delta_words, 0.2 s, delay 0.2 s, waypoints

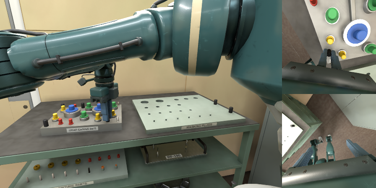R 582 44 437, 0 100 0, 94 0 -35, 110. L -130 241 513, 0 100 0, 36 0 93, 14. Base. Camera 292, 0 29 96, 100 1 0

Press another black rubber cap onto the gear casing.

R right 1 near 1 tipaway 0 L up 5 tipaway 0 open 14 B500500500
